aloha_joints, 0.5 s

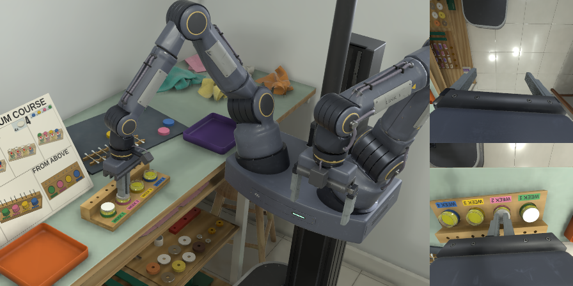R joints 2 30 -22 103 -12 42 69, 437 -354 53, 1 -1 -100, 99 15 0, 8. L joints -13 8 1 100 -20 78 19, 395 205 263, 0 0 -100, 0 100 0, 110. Torso joints 505. Base. Camera 1292 570 977, -69 -50 -52, -61 79 5
[-0.227, 0.147, 0.018, 1.745, -0.350, 1.353, 0.340, 1.00, 0.043, 0.530, -0.378, 1.792, -0.216, 0.729, 1.207, 0.07, 0.505, 0.000, 0.000, 0.000]

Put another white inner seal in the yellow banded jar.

[-0.228, 0.144, 0.019, 1.744, -0.350, 1.357, 0.340, 1.00, 0.160, 0.384, -0.409, 1.860, -0.226, 0.761, 1.038, 0.44, 0.505, 0.000, 0.000, 0.000]
